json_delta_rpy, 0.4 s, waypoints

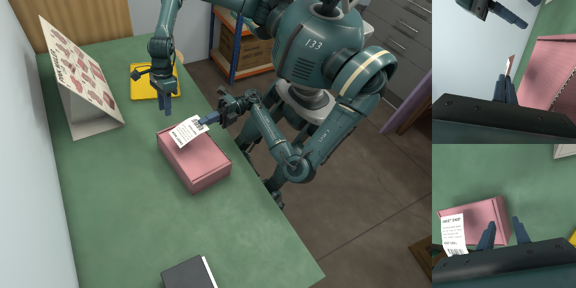R 509 -150 140, 13 25 -96, 3 -97 -24, 36. L 437 -19 159, 100 4 -1, -1 0 -100, 0. Base. Camera 767 487 823, -38 -49 -79, -84 54 7

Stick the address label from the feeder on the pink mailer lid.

{"right": {"position": {"x": 0.0, "y": 0.4, "z": 0.2}, "rotation": {"roll": -0.1, "pitch": -0.2, "yaw": -0.1}}, "left": {"position": {"x": -1.1, "y": 0.9, "z": -26.6}, "rotation": {"roll": -0.1, "pitch": 0.0, "yaw": -0.2}}, "base": {"forward": -0.1, "left": 0.0, "turn_left": 0.0}}
